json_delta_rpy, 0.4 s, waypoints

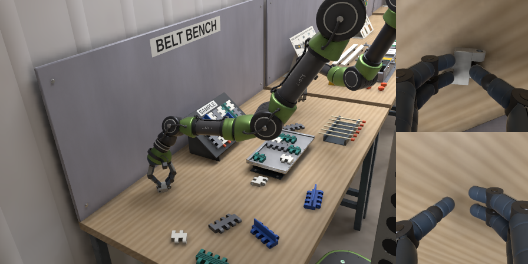R 626 -426 891, 0 -1 -100, -76 65 0, 16, tips 0 -17 145, 12 16 146, -12 16 146. L 585 526 856, 0 0 -100, 44 90 0, 16, tips 0 17 145, 12 -16 147, -12 -16 147. Base. Camera -418 1143 1641, 70 -56 -45, -66 -75 -8

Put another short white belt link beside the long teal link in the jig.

{"right": {"position": {"x": -0.3, "y": -0.3, "z": 0.1}, "thumb": {"thumb_x": 0.0, "thumb_y": -0.4, "thumb_z": 0.0}, "index": {"index_x": 0.0, "index_y": 0.1, "index_z": 0.0}, "middle": {"middle_x": 0.0, "middle_y": 0.1, "middle_z": 0.0}}, "left": {"position": {"x": -0.4, "y": -0.1, "z": -8.5}, "rotation": {"roll": 0.0, "pitch": -0.1, "yaw": 0.0}, "grip": 0.00, "thumb": {"thumb_x": 0.0, "thumb_y": -8.4, "thumb_z": 0.0}, "index": {"index_x": 0.0, "index_y": 9.3, "index_z": 0.1}, "middle": {"middle_x": 0.0, "middle_y": 8.2, "middle_z": 0.1}}, "base": {"forward": 0.1, "left": 0.1, "turn_left": 0.0}}
